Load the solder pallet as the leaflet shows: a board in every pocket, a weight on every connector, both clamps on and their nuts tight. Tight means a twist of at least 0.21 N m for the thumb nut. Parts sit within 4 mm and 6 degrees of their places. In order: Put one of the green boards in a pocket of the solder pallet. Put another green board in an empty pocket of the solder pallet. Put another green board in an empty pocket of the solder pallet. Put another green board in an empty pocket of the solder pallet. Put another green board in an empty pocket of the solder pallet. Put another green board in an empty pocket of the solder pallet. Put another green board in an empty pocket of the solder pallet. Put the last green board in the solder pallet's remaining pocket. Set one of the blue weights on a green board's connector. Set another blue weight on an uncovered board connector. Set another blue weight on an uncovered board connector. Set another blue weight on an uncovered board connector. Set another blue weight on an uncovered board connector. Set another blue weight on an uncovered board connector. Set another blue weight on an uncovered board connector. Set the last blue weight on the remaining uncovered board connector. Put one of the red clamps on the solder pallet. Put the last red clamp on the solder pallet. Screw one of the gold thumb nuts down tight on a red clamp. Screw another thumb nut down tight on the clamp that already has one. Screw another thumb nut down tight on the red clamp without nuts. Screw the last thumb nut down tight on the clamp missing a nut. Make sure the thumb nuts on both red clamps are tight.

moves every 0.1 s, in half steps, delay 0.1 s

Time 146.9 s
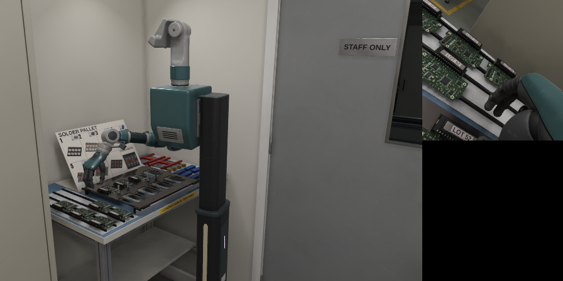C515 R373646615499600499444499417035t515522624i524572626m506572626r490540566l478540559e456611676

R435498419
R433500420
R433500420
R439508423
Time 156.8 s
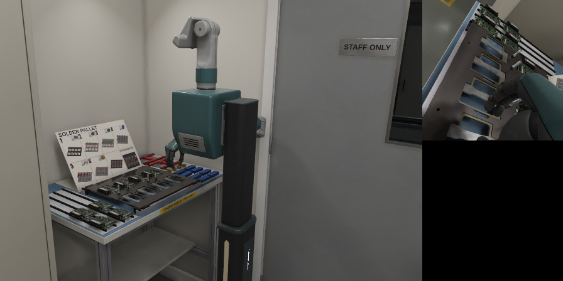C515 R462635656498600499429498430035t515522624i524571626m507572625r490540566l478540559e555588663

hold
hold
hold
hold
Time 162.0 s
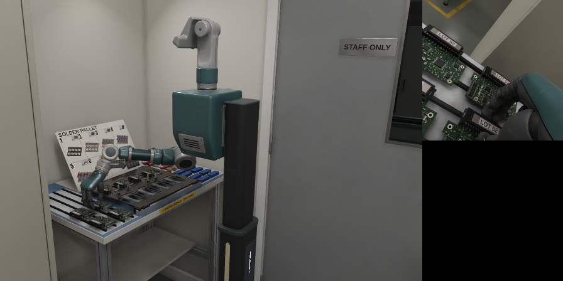C515 R383656585500600499441499419018t515527625i524560626m507561626r490540566l478540559e475615626

Rt501513497i499493498m499498498r500500499l501500499
Rt502520495i499491498m499495497r500500497l501500497
Rt502520494i499490497m499492497
R500492497r500500497
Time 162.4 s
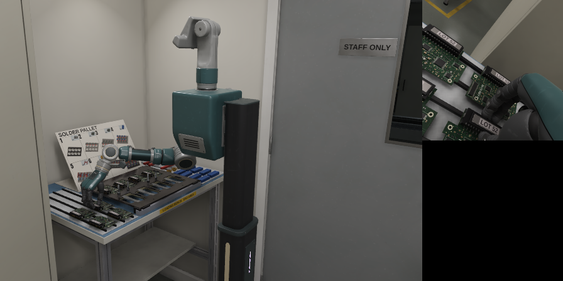C515 R383656585500600499441499419016t515528624i524559626m506561625r490540564l479540558e475615626

R500482497i498489496r500500497l500500498
R504462499m500492496l500500498
R508448501r500500497l500501498
R522438507
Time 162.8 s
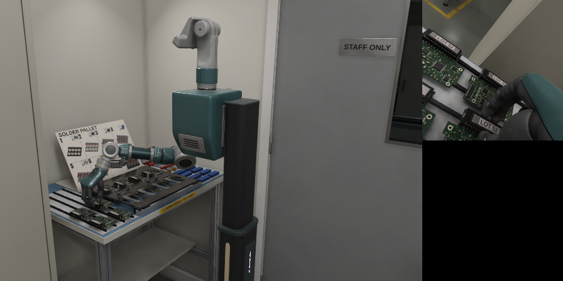C515 R383652585500600499441499419016t515529624i524559626m506560625r490540561l479540555e475615627

R538436512500498500500r500501497l500501498
R557444521
R570458526500498500500
R580474529499498498500r499501499l500501498e560512533
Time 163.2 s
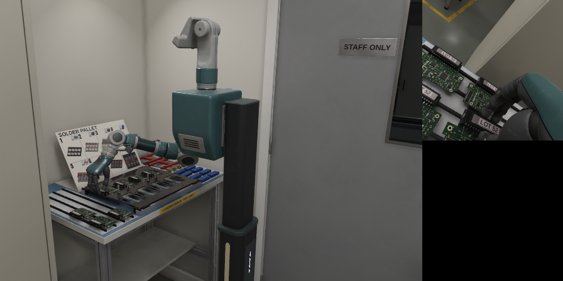C515 R391639589499600499442499419016t515529624i524559626m506560625r490541558l478541553e479614633

R581488531
R570510526499498498500
R555528520r500501499
R538548512502498499500
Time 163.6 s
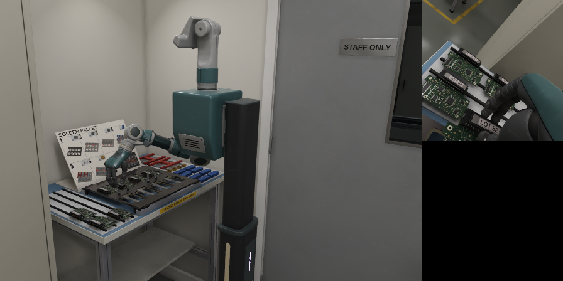C515 R407636596499600499442498418016t515529624i524559626m506560625r490542557l478542551e493616640

R525558507502498499500
R514552502
R506538501
R502518499
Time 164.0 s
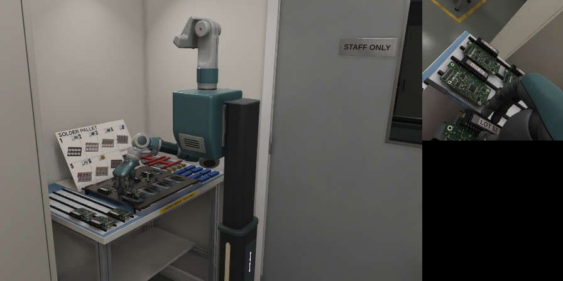C515 R413647598499600499443499418016t515529624i524559626m506560625r490543556l478542551e502619641

hold
hold
R500500497
hold
R499502496500502500500
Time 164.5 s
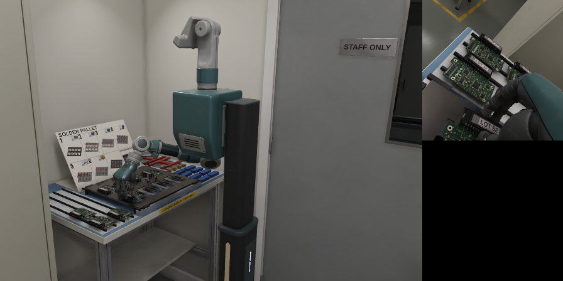C515 R414650598499600499443499418016t515529624i524559626m506560625r490543556l478542551e503619640

R498504494497508500500
R498506494497510500500
R499506496
R500506497
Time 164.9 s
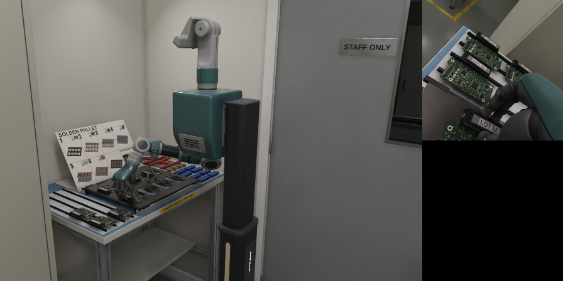C515 R413651598500600498439498421016t515529624i524559626m506560625r490543556l478542551e503620639

R500508497
R500506497
hold
hold
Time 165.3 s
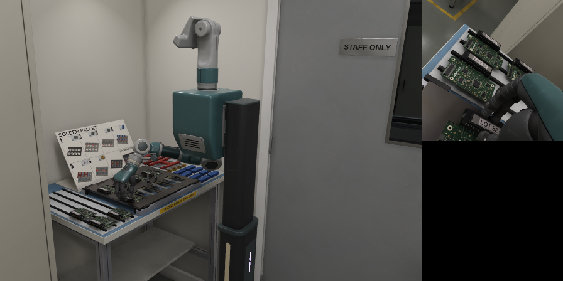C515 R413652598500600498439498421016t515529624i524559626m506560625r490543556l478542551e504621639

R500502497t502514496i498492497m500495498
Rt501505499i499497499m500498499
Rt500499500i500501500m500501500
Rt500499500i500501500m500501500
R502500499t500499500i500502500m500502500
R502496499t500498500i500502500m500502500
R500488497t500495500i500507500m500506500r500499501l500499501
R497480495t500493500i500511500m500509500r500497503
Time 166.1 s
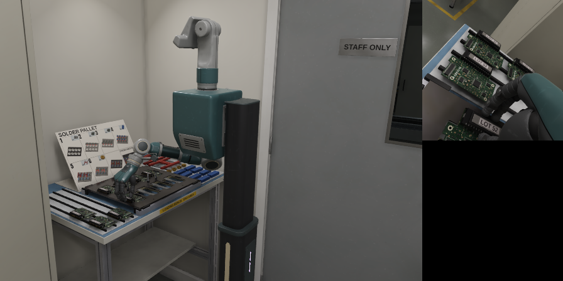C515 R413652598500600498439498421022t514526625i524562626m507563625r490543556l478542551e504621639

R482474485t500496500r500498506l501498505
R466474473t501499500l501499504
R442482456502498499500i499501499r500500503l501499506
R425494443502496499500r500500502
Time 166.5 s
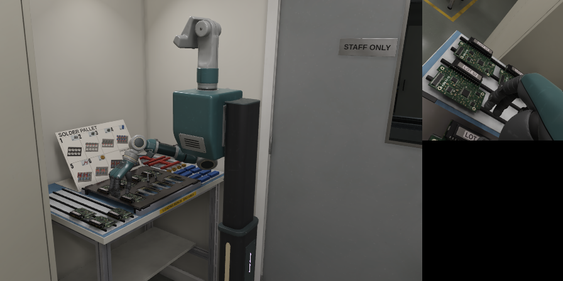C515 R408647594500600498439498421036t515521625i524572626m507572625r490540562l479540555e499620638

R418500436500496500500t500501500r500500502l500499503
R417502434501496502500r500500502
R417502434501496502500r500500502l500500501
R417504434501496502500r500500502
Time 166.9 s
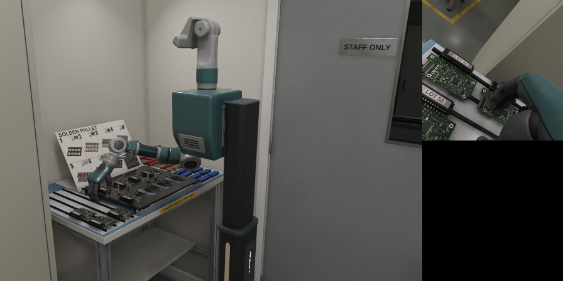C515 R390647580501600498442499418035t515522625i523572625m507572625r490540564l478539559e480617629

R422506438502496503500e421460458
R428510443e427446476
R449512463500498503500e446452489
R471514479e468468496
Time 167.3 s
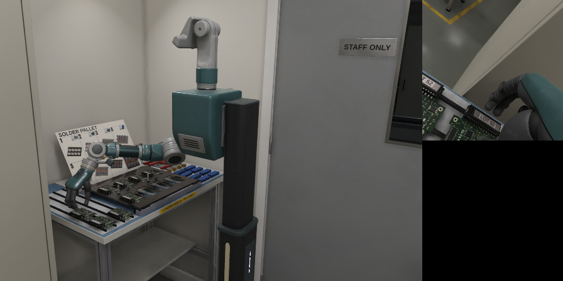C515 R374649568500600500444500417035t515522625i523572625m507572625r490540566l478539559e463608619

R489510491
hold
hold
hold
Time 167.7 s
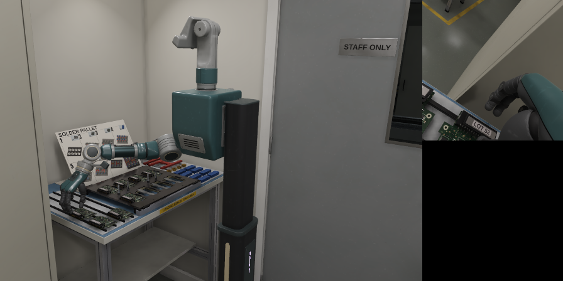C515 R371650566500600499445499417035t515522625i523572625m507572625r490540566l478539559e459604619

R502516499t500503500i500498500m500497500e498496504
R504530499t500506500i500496500m500495500e497494507
R503526500m500495500e497492507
R503514500t500505500i500496500m500495500e496492505
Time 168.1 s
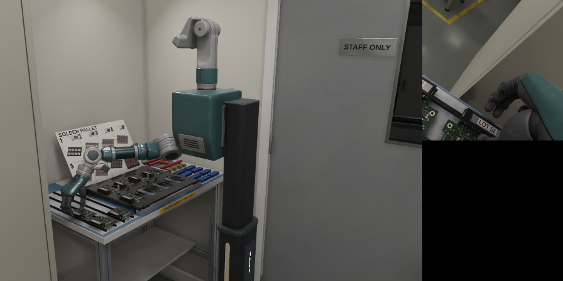C515 R371654566500600499445499417028t515526625i523569625m507568625r490540566l478539559e459604619

R502506499t500505500i500496500m500495500
Rt500505500i500496500m500495500
R502500499t500505500i500496500m500495500
Rt500499500i500496501m499500500
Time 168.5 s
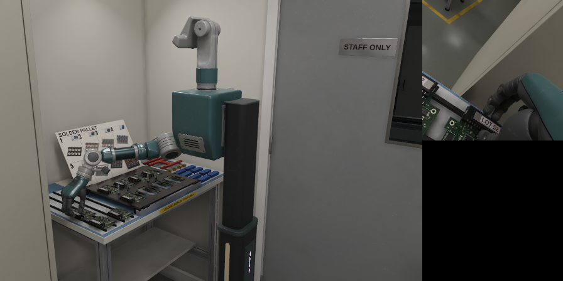C515 R371656566500600499444499417019t515530625i523564625m507563626r490540566l478539559e458603620

Rt500502499i500501500m499498499
Rt500509497i500498499m500495498r500500499
Rt501516495i499496498m500492497r500500497l501500497
Rt501520494i499492497m500491496
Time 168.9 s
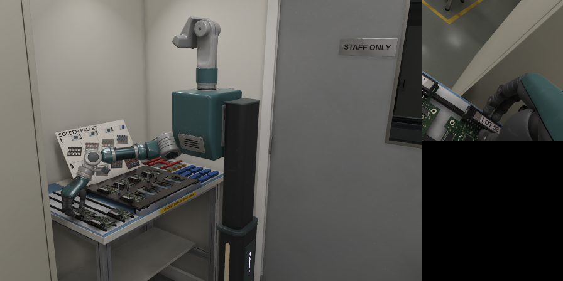C515 R371656567500600499444499417017t515531624i523564625m506563626r490540565l478539559e458603620

R502490499t501518494r500500497
R502480499r500500497l501500498e493484515
R506460501m499490496l501501498e489468532
R509444506r500500497l500500498e492464540
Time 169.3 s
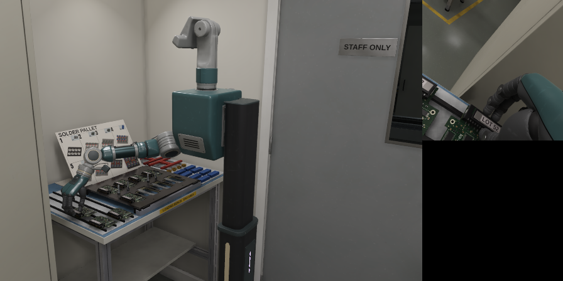C515 R371653567500600499444499417016t516532624i523563625m507563625r490540561l479539556e458602622

R523438518l500500498e506474547
R539442531r500501497l500500498
R556454548
R567466560t501517495l500501498
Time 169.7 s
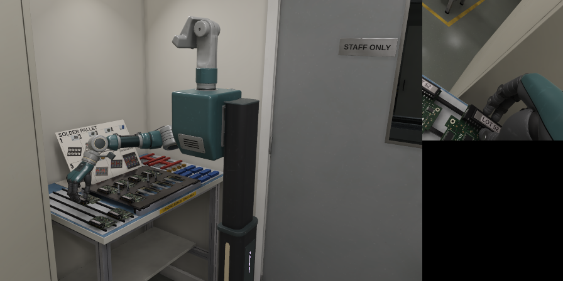C515 R377641572499600499445499417016t516532624i523563625m506563625r490540558l479540553e460596632

R576478566
R580486568r500501499e577510563
R581490570500502497500
R580490571r499501499l500501499
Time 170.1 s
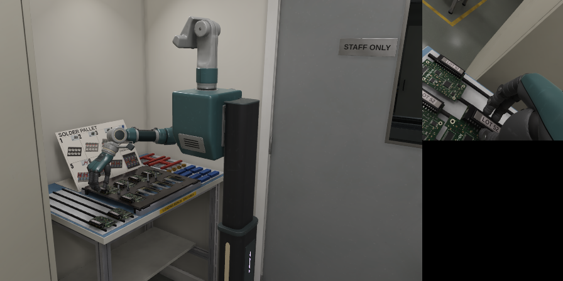C515 R393636587499600499444499417016t515532624i523563625m506562625r490541557l478541552e474597648

R580490571
R578492569
R579494567r500502499
R575500565
